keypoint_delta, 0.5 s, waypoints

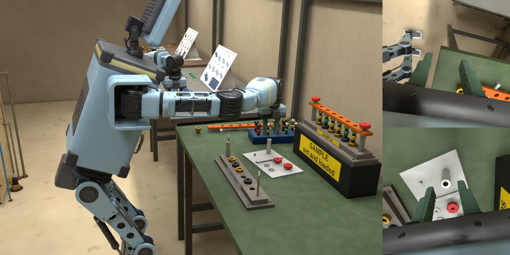R 343 623 1575, 0 100 1, 97 0 23, 38. L -85 598 1964, 0 100 0, 97 0 23, 46. Base. Camera 731, 0 36 93, 100 0 0

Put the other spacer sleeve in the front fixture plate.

R499545497501500501501500502 L500500499 B500500500
